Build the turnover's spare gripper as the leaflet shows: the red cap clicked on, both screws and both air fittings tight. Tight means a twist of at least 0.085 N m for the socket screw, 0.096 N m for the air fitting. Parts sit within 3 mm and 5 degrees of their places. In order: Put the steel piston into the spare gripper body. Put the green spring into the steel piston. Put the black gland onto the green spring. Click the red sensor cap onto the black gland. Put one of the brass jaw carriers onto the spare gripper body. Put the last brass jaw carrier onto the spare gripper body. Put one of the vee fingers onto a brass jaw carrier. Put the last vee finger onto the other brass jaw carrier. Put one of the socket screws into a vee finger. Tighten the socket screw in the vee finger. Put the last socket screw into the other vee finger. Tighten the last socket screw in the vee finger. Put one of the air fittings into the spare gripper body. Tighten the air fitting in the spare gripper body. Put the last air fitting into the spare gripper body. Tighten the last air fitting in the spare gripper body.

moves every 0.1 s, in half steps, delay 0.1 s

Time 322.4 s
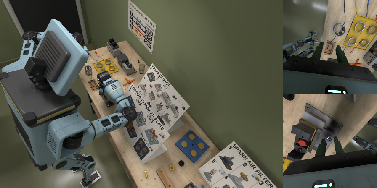C552 R452776457501600500472500404026e494734394 L401753517500600500586500551041e324706520

R521420440e551418461
R525428421e552422442
R528428411e551426431
R528432411e542432426
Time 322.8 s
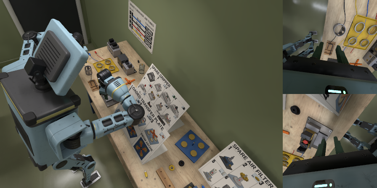C552 R457760441501600501471501404026e505717382 L401753516500600500586500551041e324706520

R525440421e532436429
R520448435e522450439
R515462448e515470451
R512472464e510474465
